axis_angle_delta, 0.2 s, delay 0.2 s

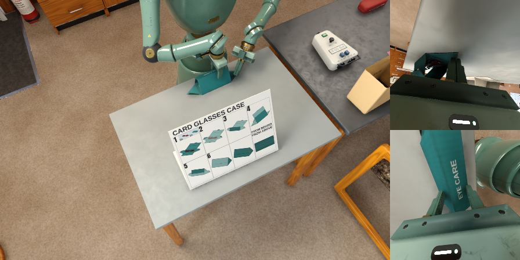R 360 -98 58, -1 0 -100, -100 -1 1, 52. L 386 2 17, 34 -59 -73, 87 50 0, 0. Base. Camera 1178 -553 1201, -45 17 -88, 45 89 -6

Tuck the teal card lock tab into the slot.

right position: 0.2 -0.1 -0.2; rotation: 0.46 0.89 -0.02 0.7; gripper: 5.2
left position: -0.1 0.1 -0.7; rotation: 0.79 0.61 0.01 1.0; gripper: 0.0
base: 0.0 0.0 0.0
